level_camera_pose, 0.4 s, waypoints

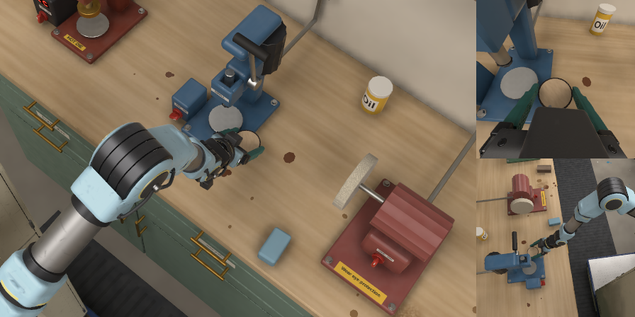R 109 1357 750, 46 67 58, 78 1 -62, 69. Camera 2298, 6 89 46, 100 -6 0
R527839438546567558578501438069

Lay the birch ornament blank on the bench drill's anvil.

R519839445546567558578501438063
